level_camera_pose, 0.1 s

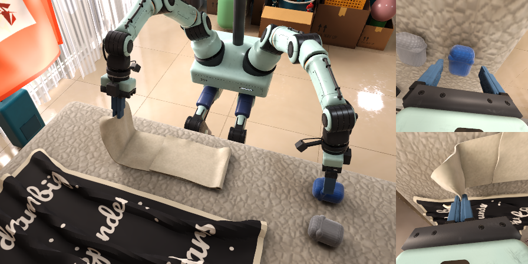R -254 652 709, -14 96 -25, 96 7 -27, 4. L 396 745 524, 16 98 -14, 33 8 94, 85. Camera 1380, 0 72 69, 100 0 0
R436663427486596475596507473004 L599686381516598486533508594085

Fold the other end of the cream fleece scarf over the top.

R453660423483595475596510473000
